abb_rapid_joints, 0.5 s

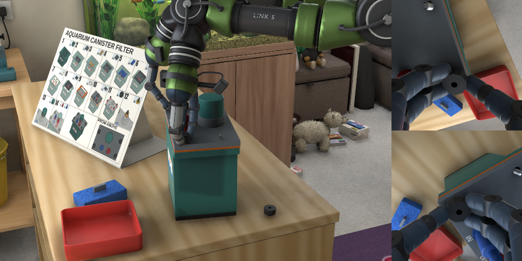R joints -13 34 62 -15 -64 -147, 722 -86 208, -10 8 -99, -96 27 12, 15, tips 0 -16 144, 12 18 146, -12 14 146. L joints -17 34 60 -33 -91 -89, 696 88 206, 2 -14 -99, 27 95 -12, 13, tips 0 16 144, 12 -15 146, -12 -14 146. Torso joints 845. Base. Camera 666 1128 672, 0 -92 -40, -100 0 -2
T_ROB_R: MoveAbsJ [-13.5,33.8,61.6,-15.4,-64.3,-146.7], vmax, fine, tool0;
T_ROB_R: g_MoveTo 14.7;
T_ROB_R: Set_thumb [0.0,-15.8,144.3];
T_ROB_R: Set_index [11.5,17.7,146.4];
T_ROB_R: Set_middle [-11.5,14.4,146.0];
T_ROB_L: MoveAbsJ [-16.8,34.4,60.2,-33.3,-90.5,-89.0], vmax, fine, tool0;
T_ROB_L: g_MoveTo 13.2;
T_ROB_L: Set_thumb [0.0,15.9,143.7];
T_ROB_L: Set_index [11.5,-14.6,145.6];
T_ROB_L: Set_middle [-11.5,-14.2,145.6];
Set_torso [844.7];
Set_base [0.0,0.0,0.0];

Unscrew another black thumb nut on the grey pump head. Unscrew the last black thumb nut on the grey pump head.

T_ROB_R: MoveAbsJ [-12.1,33.5,61.9,-5.4,-61.5,-165.7], vmax, fine, tool0;
T_ROB_R: g_MoveTo 0.0;
T_ROB_R: Set_thumb [0.0,3.7,135.8];
T_ROB_R: Set_index [11.5,-1.8,138.4];
T_ROB_R: Set_middle [-11.5,-1.6,139.0];
T_ROB_L: MoveAbsJ [-17.2,37.1,55.5,-33.7,-98.2,-74.1], vmax, fine, tool0;
T_ROB_L: g_MoveTo 0.1;
T_ROB_L: Set_thumb [0.0,-8.2,131.3];
T_ROB_L: Set_index [11.5,4.7,137.2];
T_ROB_L: Set_middle [-11.5,4.4,137.6];
Set_base [-0.1,0.0,0.0];
